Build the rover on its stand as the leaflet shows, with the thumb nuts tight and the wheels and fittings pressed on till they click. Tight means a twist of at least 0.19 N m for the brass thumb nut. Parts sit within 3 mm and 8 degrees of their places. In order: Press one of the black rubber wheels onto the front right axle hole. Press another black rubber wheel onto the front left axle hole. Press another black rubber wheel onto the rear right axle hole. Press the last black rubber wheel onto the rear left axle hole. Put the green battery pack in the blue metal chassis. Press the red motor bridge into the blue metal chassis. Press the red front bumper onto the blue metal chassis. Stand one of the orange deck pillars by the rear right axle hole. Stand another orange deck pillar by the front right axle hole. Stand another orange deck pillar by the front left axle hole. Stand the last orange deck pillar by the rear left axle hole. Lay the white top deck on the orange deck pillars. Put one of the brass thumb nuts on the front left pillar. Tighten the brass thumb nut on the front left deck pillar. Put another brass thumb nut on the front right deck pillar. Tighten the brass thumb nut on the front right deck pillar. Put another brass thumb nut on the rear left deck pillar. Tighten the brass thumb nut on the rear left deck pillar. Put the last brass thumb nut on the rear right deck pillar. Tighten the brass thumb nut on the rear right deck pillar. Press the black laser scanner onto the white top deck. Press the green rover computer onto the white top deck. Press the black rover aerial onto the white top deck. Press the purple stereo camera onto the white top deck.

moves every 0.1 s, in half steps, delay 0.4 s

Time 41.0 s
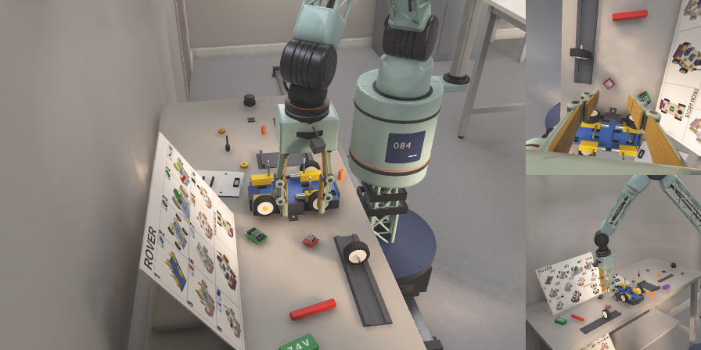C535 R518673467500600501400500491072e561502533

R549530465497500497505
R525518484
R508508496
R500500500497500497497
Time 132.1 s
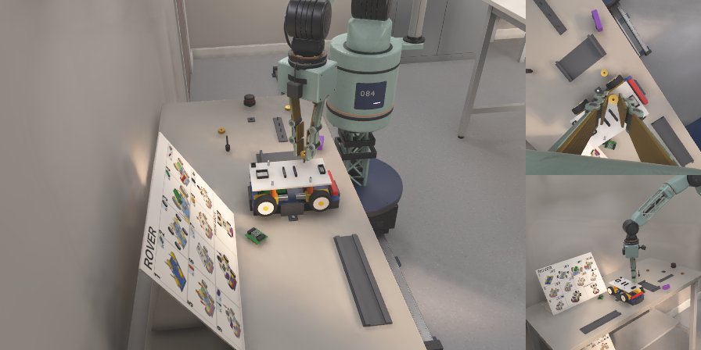C535 R522667516499600501578501438023e558519609

hold
R498506499
R498512499500506500500
R498512499500534500500
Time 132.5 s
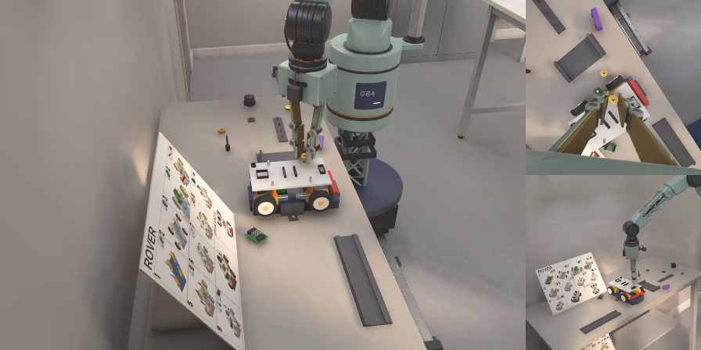C535 R523669516499600501578501438023e558520608

R500506500498564499500
R500506500500580500500
R500506500500584500500
R500506500500586500500
R500504500500584500500
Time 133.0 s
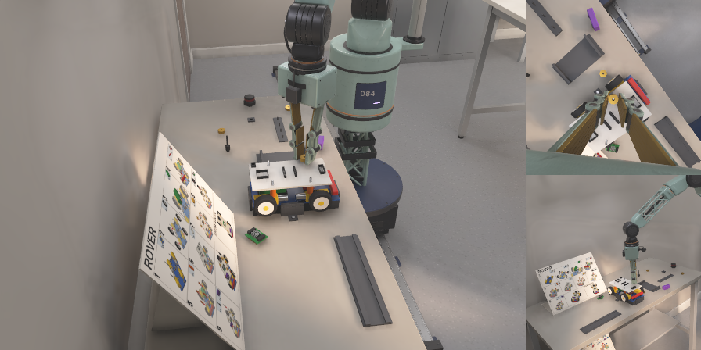C535 R522670516499600501571501430023e558521607

R500504500500584500500
R500504500500584500500
R500504500500584500500
R500504500500584500500
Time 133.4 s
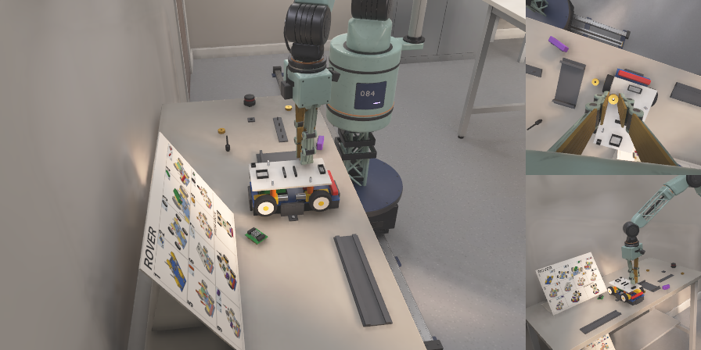C535 R522670516500600501519501402023e558520608

R500504500500584500500
R500504500500584500500
R500504500500584500500
R500504500500584500500
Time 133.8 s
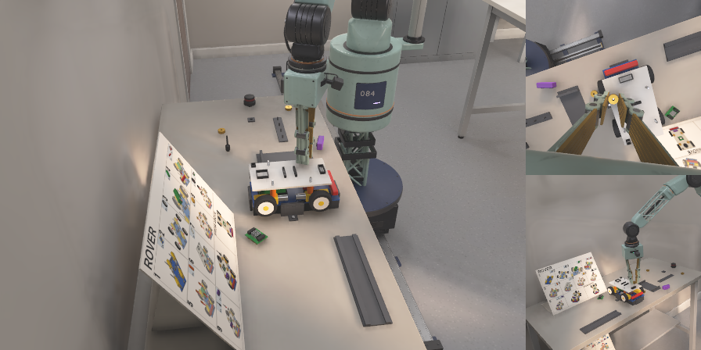C535 R522670516500600501465501406023e558520608

R500504500500584500500
R500504500500584500500
R500504500500584500500
R500504500500584500500
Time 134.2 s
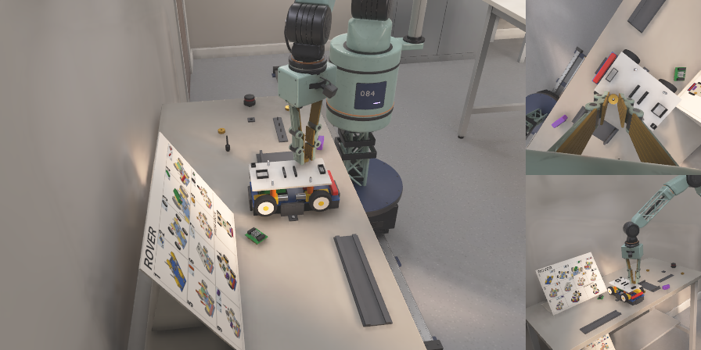C535 R522670516500600500413501451023e558520608

R500504500500582500500
R501504498500584500500
R501504498500584500500
R500504500500584500500
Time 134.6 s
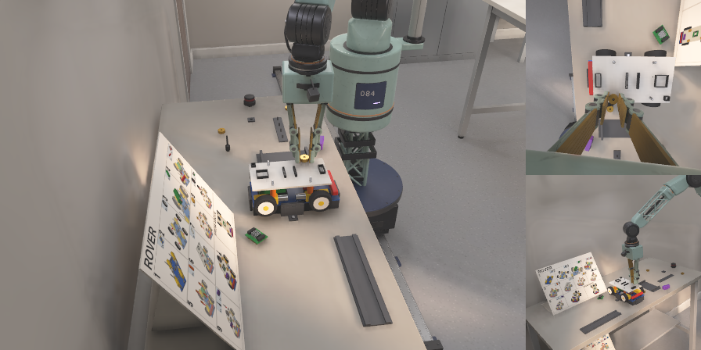C535 R522670516501600500401501511023e558521608

R500504500498584499500
R500504500500584500500
R501504498500584500500
R501504498500584500500
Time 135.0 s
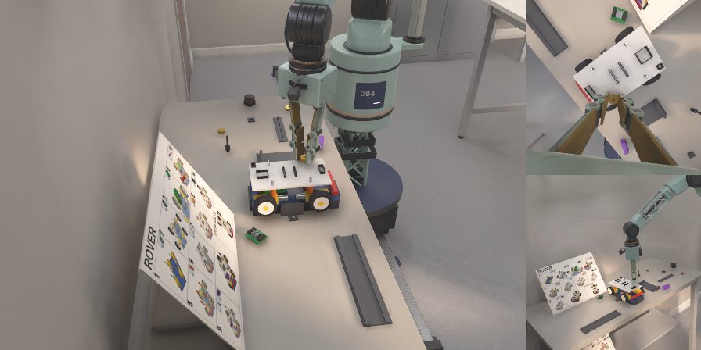C535 R522670516501600500421500561023e558521607

R500504500498584499500
R500504500498582499500
R500504500500584500500
R501504498500584500500
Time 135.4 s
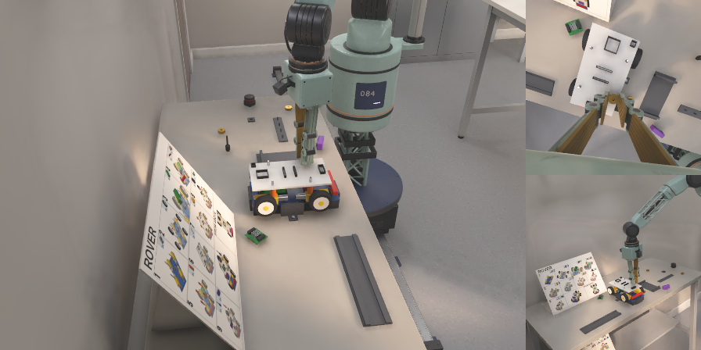C535 R522670516500600499471501596023e558521607

R500504500500582500500
R500504500500584500500
R500504500500584500500
R500504500500584500500
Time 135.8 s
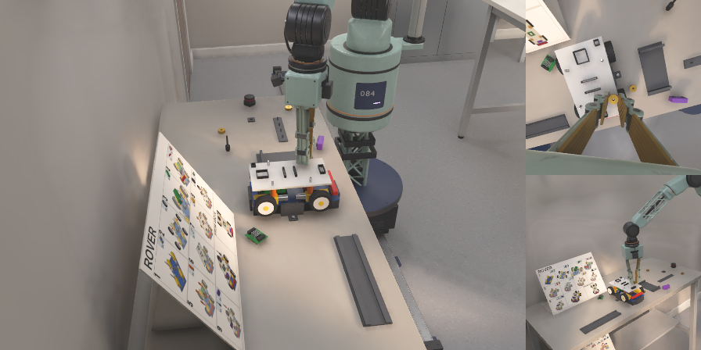C535 R522670516500600499532501595023e558521608

R500504500500584500500
R500504500500584500500
R500504500500568500500
R500504500500546500515
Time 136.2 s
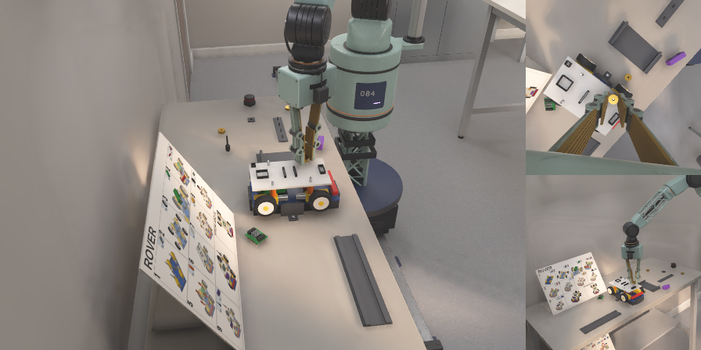C535 R522670516499600500581501559023e558521607

R500504500500524500506
R500504500500510500500
hold
hold
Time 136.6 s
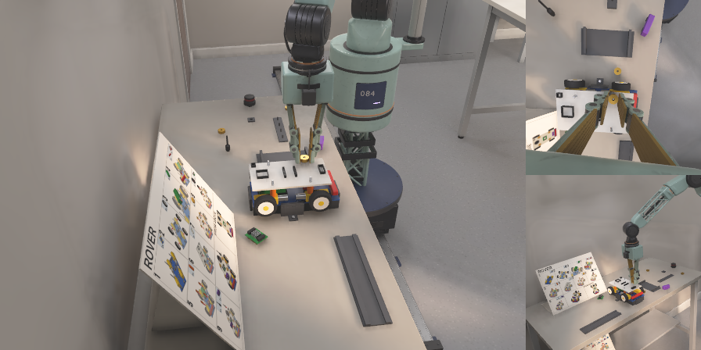C535 R522670516499600500600501497023e558521607

R500498500500478500500
R500496500500446500500
R500494500500424500500
R500496500500418500500
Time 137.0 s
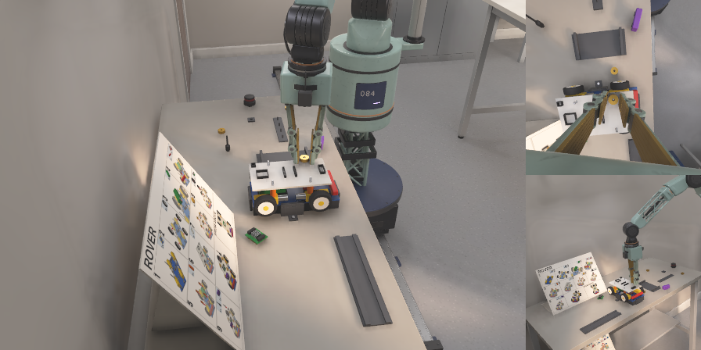C535 R522671516499600501599501485029e558521607

R500496500500418500500
R500498500500418500500
R500498500500420500500
R500500500500420500500
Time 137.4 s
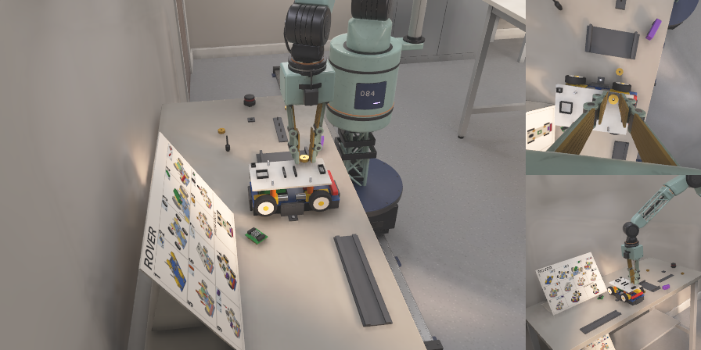C535 R522670516499600500598501519029e558521607

R500500500500418500500
R500500500500418500500
R500500500500420500500
R500500500500420500500
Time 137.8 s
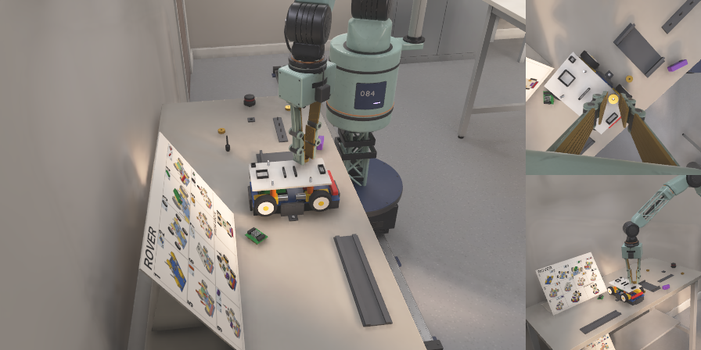C535 R522670516499600500570501572029e558520608

R500500500501420498500
R500498500501418498500
R500500500500418500500
R502500501500420500500
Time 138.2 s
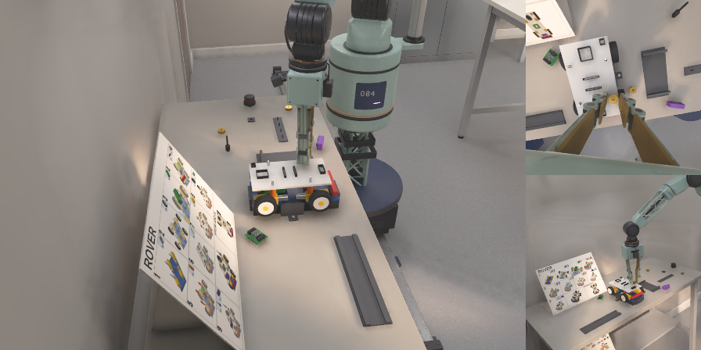C535 R522670516499600499523501597029e558520608

R500502500500420500500
R498500499500418500500
R500500500500418500500
R500500500500420500500
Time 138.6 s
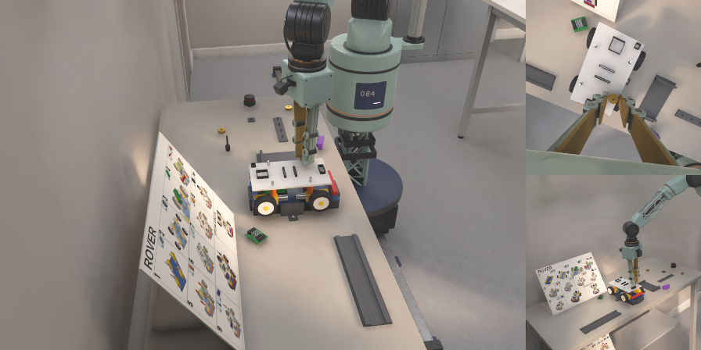C535 R522670516501600499456501590029e558520608

R500500500500420500500
R500500500500420500500
R500500500500418500500
R500500500500418500500
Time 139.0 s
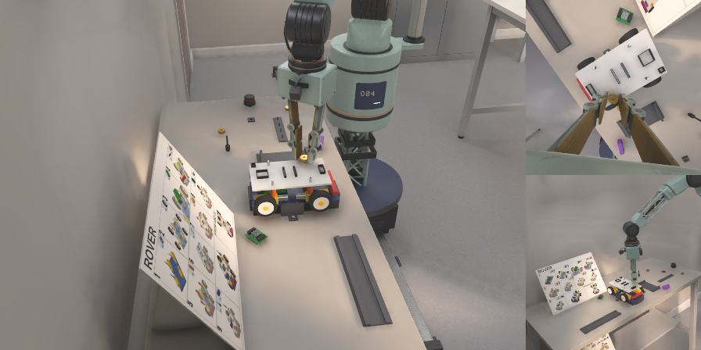C535 R522670516501600500413501548029e558520608

R500500500500420500500
R500500500500420500500
R500500500500420500500
R500500500500418500500
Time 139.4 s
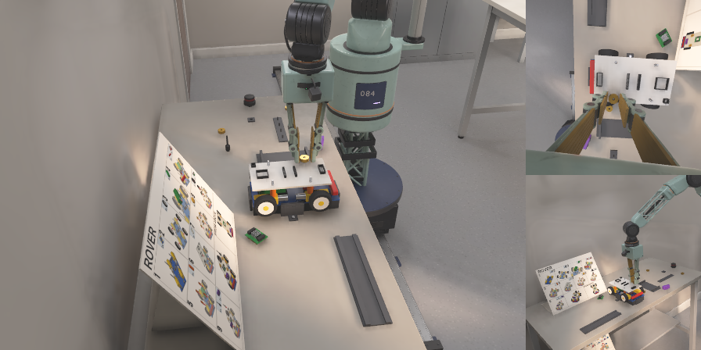C535 R522670516501600500401501490029e558520608

R500500500500418500500
R500500500500420500500
R500500500500420500500
R500500500500418500500
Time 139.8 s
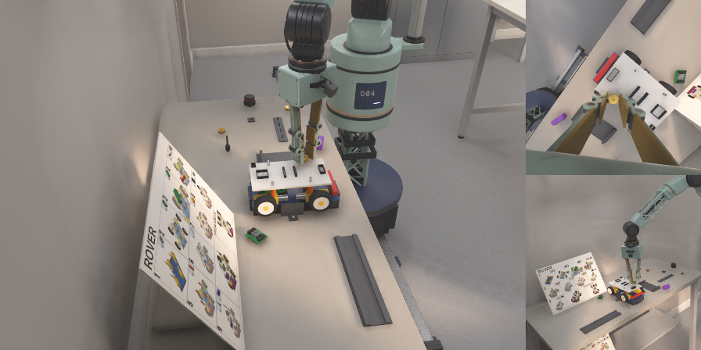C535 R522670516501600501424501435029e558520608

R500500500500418500500
R500500500500420500500
R500500500500420500500
R500500500500420500500
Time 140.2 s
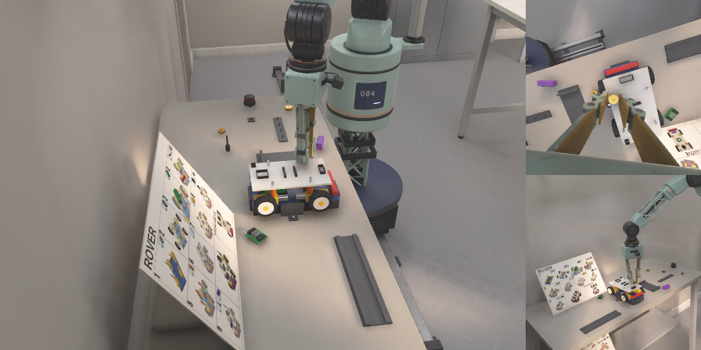C535 R522670516500600501475501403029e558520608

R500500500500418500500
R500500500500420500500
R500500500500446500500
hold
